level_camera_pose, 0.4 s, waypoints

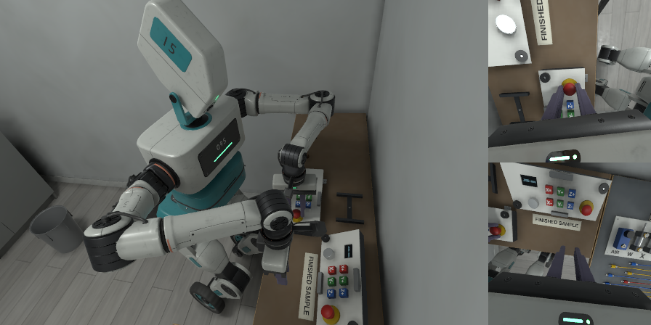R -14 698 346, 0 100 0, -24 0 -97, 23. L 49 807 613, 0 100 0, -99 0 15, 30. Base. Camera 868, -11 67 74, 99 16 0
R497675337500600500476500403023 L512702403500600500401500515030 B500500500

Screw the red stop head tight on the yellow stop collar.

L512700403500600500401500517040
